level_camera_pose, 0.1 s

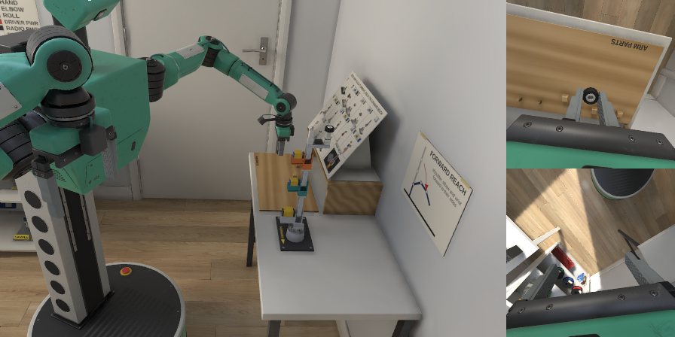R -241 378 517, 1 100 -1, 39 1 92, 110. L 164 803 1433, 1 100 0, -5 0 100, 24. Base. Camera 903, 3 53 85, 100 -6 0
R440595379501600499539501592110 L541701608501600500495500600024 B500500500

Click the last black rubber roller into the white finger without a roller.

L542691598501600500495500600000
